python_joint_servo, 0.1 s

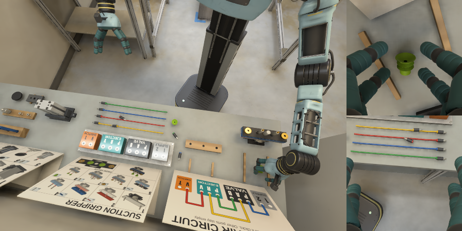R joints -12 35 22 131 59 -83 73, 447 -301 286, 58 34 -74, 50 -87 0, 112, tips 19 -66 131, 19 66 131, -19 66 131, -19 -66 131. L joints 19 38 -2 59 39 -74 73, 487 509 49, 17 1 -99, 2 -100 -1, 36, tips 19 26 131, 19 -26 131, -19 -26 131, -19 26 131. Torso joints 833. Base. Camera 693 198 803, -26 -22 -94, -56 83 -4
right.servo_j([-0.206, 0.606, 0.385, 2.288, 1.024, -1.443, 1.273])
right.gripper.move(0.112)
right.move_thumb(0.019, -0.066, 0.131)
right.move_index(0.019, 0.066, 0.131)
right.move_middle(-0.019, 0.066, 0.131)
right.move_ring(-0.019, -0.066, 0.131)
left.servo_j([0.331, 0.663, -0.036, 1.036, 0.683, -1.287, 1.281])
left.gripper.move(0.036)
left.move_thumb(0.019, 0.026, 0.131)
left.move_index(0.019, -0.026, 0.131)
left.move_middle(-0.019, -0.026, 0.131)
left.move_ring(-0.019, 0.026, 0.131)
torso.move(0.833)
base.move(0.000, 0.000, 0.000)

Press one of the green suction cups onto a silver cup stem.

left.servo_j([0.356, 0.638, -0.050, 0.957, 0.673, -1.231, 1.253])
